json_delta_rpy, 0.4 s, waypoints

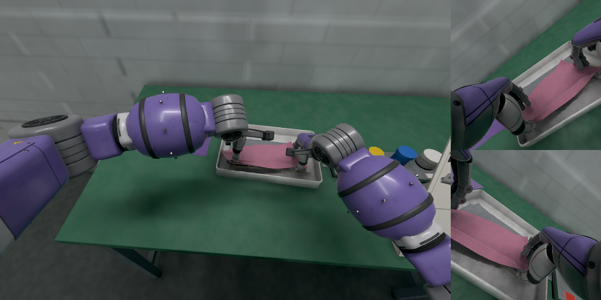R 547 -122 45, 1 0 -100, 100 6 1, 27, tips 15 26 125, 24 68 126, 6 68 125, -10 40 66. L 515 62 78, -10 -1 -99, -99 -6 10, 30, tips 15 -24 124, 24 -69 126, 6 -69 126, -10 -40 66. Base. Head 12 50. Camera 139 16 540, 63 13 -77, 21 -98 0

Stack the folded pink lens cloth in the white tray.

{"right": {"position": {"x": -1.1, "y": 0.2, "z": -10.7}, "rotation": {"roll": 0.4, "pitch": -1.4, "yaw": 0.0}, "grip": 0.29, "thumb": {"thumb_x": 0.0, "thumb_y": -0.5, "thumb_z": 0.3}, "index": {"index_x": 0.0, "index_y": -0.1, "index_z": 0.0}, "middle": {"middle_x": 0.0, "middle_y": 0.0, "middle_z": 0.1}, "ring": {"ring_x": 0.0, "ring_y": 0.3, "ring_z": 0.1}}, "left": {"position": {"x": 0.0, "y": 0.0, "z": -0.1}, "thumb": {"thumb_x": 0.0, "thumb_y": -0.2, "thumb_z": 0.0}, "index": {"index_x": 0.0, "index_y": -0.1, "index_z": 0.0}, "middle": {"middle_x": 0.2, "middle_y": -0.4, "middle_z": 0.2}, "ring": {"ring_x": -0.1, "ring_y": 0.0, "ring_z": -0.7}}, "base": {"forward": 0.0, "left": 0.1, "turn_left": 0.0}}
